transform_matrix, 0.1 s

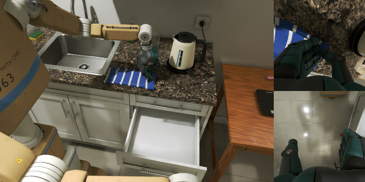R 662 -242 1032, 0 0 -100, 0 100 0, 156, tips 0 -96 181, 43 93 184, 14 93 184, -14 93 184, -43 93 184. L 472 575 951, 12 7 -99, 86 50 14, 0, tips 0 7 179, 43 -12 183, 14 -12 183, -14 -12 183, -43 -12 183. Camera 595 -426 1784, -14 69 -71, 98 20 0
right matrix: -1.000 0.000 -0.002 0.662 0.000 1.000 -0.003 -0.242 0.002 -0.003 -1.000 1.032; gripper: 0.156; thumb: 0.000 -0.096 0.181; index: 0.043 0.093 0.184; middle: 0.014 0.093 0.184; ring: -0.014 0.093 0.184; little: -0.043 0.093 0.184
left matrix: -0.500 0.857 0.123 0.472 0.866 0.496 0.066 0.575 -0.005 0.139 -0.990 0.951; gripper: 0.000; thumb: 0.000 0.007 0.179; index: 0.043 -0.012 0.183; middle: 0.014 -0.012 0.183; ring: -0.014 -0.012 0.183; little: -0.043 -0.012 0.183

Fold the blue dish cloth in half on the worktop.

right matrix: -1.000 0.000 -0.001 0.662 0.000 1.000 -0.002 -0.241 0.001 -0.002 -1.000 1.032
left matrix: -0.500 0.857 0.124 0.477 0.866 0.495 0.066 0.580 -0.005 0.141 -0.990 0.948; thumb: 0.000 -0.009 0.170; index: 0.043 -0.004 0.180; middle: 0.014 -0.004 0.180; ring: -0.014 -0.004 0.180; little: -0.043 -0.004 0.180
